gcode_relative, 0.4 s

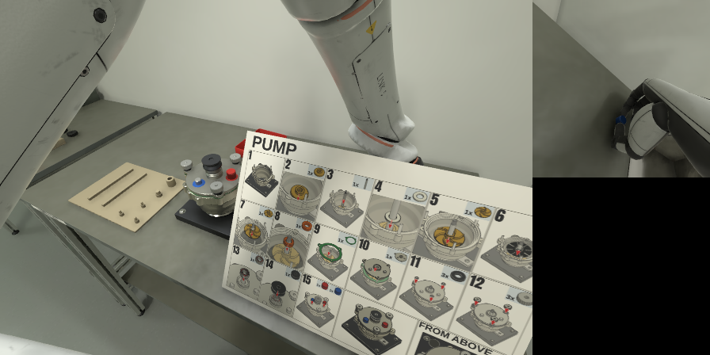R 485 -463 862, -15 0 -99, -30 -95 5, 5, tips 24 46 154, 26 84 157, 9 62 94, -14 59 84, -30 58 76. Camera 136 -216 1321, 76 17 -63, 18 -98 -5

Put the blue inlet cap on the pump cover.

G91 G1 X1.7 Y-0.2 Z15.2 A0.0 B0.0 C0.0 S0.0
